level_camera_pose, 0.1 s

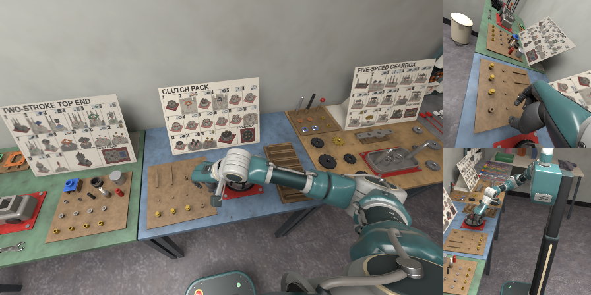R -60 617 285, 1 100 1, -93 1 37, 13, tips 14 27 125, 15 67 125, 7 43 74, -10 40 66, -21 39 60. Base. Head -11 53. Camera 1526, 0 80 60, 100 0 0
R485654321501600501407501537013t500500500i500500500m500500500r500500500l500500500 B500500500 E500500

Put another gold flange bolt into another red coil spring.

R476656316501600501401501512013m500501499
